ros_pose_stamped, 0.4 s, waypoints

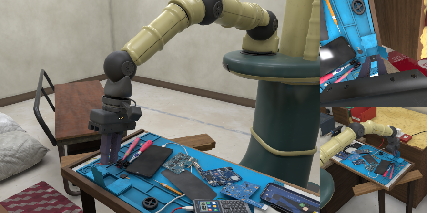R 625 455 70, 17 19 -97, 68 68 26, 18. Camera 554 1034 419, -9 -93 -35, -100 10 -1
pose: {position: {x: 0.6251, y: 0.4553, z: 0.0696}, orientation: {x: 0.378, y: 0.917, z: 0.123, w: 0.043}}
gripper: {position: 0.0183}

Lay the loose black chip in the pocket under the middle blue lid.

pose: {position: {x: 0.6322, y: 0.4608, z: 0.0446}, orientation: {x: 0.376, y: 0.917, z: 0.124, w: 0.044}}
gripper: {position: 0.0133}
